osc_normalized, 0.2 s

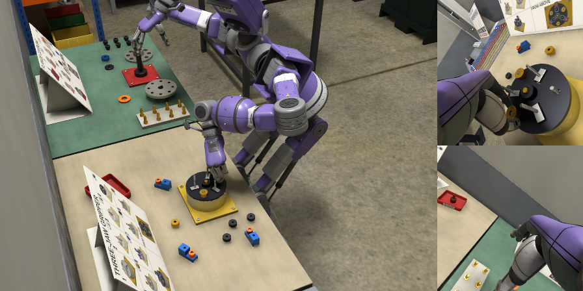R 422 -156 331, 0 0 -100, 100 0 0, 96, tips 15 -12 123, 21 106 124, 4 106 125, -13 107 122. L 396 359 92, -22 10 -97, -41 -91 0, 10, tips 16 -29 124, 15 -65 125, 6 -44 70, -10 -41 62. Base. Camera 888 1447 1211, -32 -70 -64, -90 43 -2

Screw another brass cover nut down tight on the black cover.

[0.000, 0.000, 0.000, 0.000, 0.000, 0.000, -1.00, 0.000, 0.000, 0.000, 0.000, 0.000, 0.000, 0.000, 0.000, 0.000, 0.000, 0.000, 0.000, -0.001, -0.007, -0.004, 0.002, 0.003, -0.653, 1.00, 0.002, -0.006, -0.007, 0.000, 0.000, 0.000, 0.000, -0.001, -0.011, 0.000, 0.000, -0.008, 0.000, 0.000, 0.000]
